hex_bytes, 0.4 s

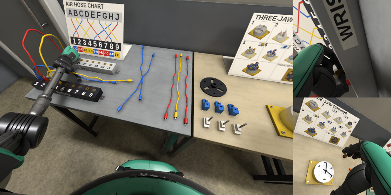R 519 52 127, 0 100 1, 58 -1 82, 96, tips 15 -12 123, 21 106 124, 4 106 125, -13 107 122, -28 104 102. L -499 420 619, -79 32 52, -53 5 -84, 1, tips 16 -35 105, 18 -58 108, 7 -45 63, -10 -43 56, -22 -42 51. Base. Head 5 48. Camera 473, -1 82 58, 100 1 0

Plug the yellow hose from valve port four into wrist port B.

8008008008008008000008008008008008008008008008008008008008008008007CC7DA7EF800800800FFF800800800800800800800800800800800800800800800800800800800800
